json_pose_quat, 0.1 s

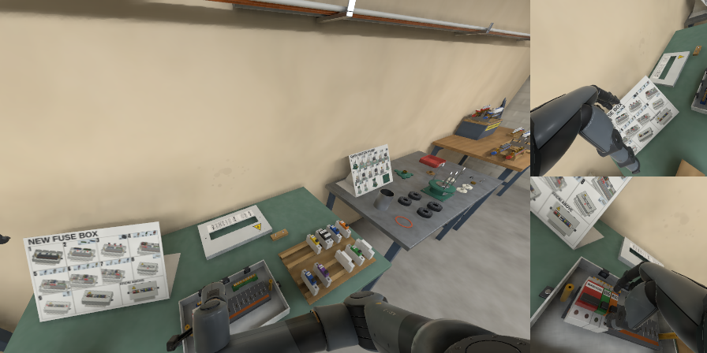R 400 81 935, 0 1 -100, 100 6 0, 27, tips 18 16 124, 26 75 125, 6 45 67, -13 41 60. L 430 466 1302, 0 0 -100, -97 26 0, 96, tips 17 13 122, 29 -106 123, 6 -107 125, -18 -107 121. Base. Head -14 34. Camera 136 -22 1605, 80 -20 -56, -25 -97 0
{"right": {"position": [0.400, 0.081, 0.935], "rotation": [0.002, -0.687, -0.727, -0.003], "gripper": 0.027, "thumb": [0.018, 0.016, 0.124], "index": [0.026, 0.075, 0.125], "middle": [0.006, 0.045, 0.067], "ring": [-0.013, 0.041, 0.060]}, "left": {"position": [0.430, 0.466, 1.302], "rotation": [0.000, 0.609, -0.793, -0.001], "gripper": 0.096, "thumb": [0.017, 0.013, 0.122], "index": [0.029, -0.106, 0.123], "middle": [0.006, -0.107, 0.125], "ring": [-0.018, -0.107, 0.121]}, "base": [0.000, 0.000, 0.000], "head": [-0.250, 0.599]}

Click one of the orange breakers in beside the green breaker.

{"right": {"position": [0.400, 0.069, 0.952], "rotation": [0.002, -0.683, -0.730, -0.003], "gripper": 0.033, "thumb": [0.018, 0.011, 0.124], "index": [0.027, 0.081, 0.125], "middle": [0.006, 0.044, 0.069], "ring": [-0.013, 0.041, 0.062]}, "left": {"position": [0.430, 0.465, 1.302]}, "head": [-0.251, 0.598]}
